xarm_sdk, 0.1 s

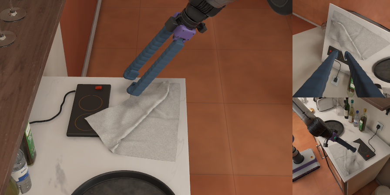R 606 -785 1047, 56 -6 -83, -25 94 -24, 40. Camera 509 482 2085, 3 -75 -66, -100 -3 -1
arm.set_servo_cartesian([605.5, -784.9, 1047.0, -163.9, 30.5, -157.0])
arm.set_gripper_position(180)

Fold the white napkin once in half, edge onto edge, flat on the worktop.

arm.set_servo_cartesian([634.1, -767.5, 1042.2, -170.4, 26.4, -164.1])
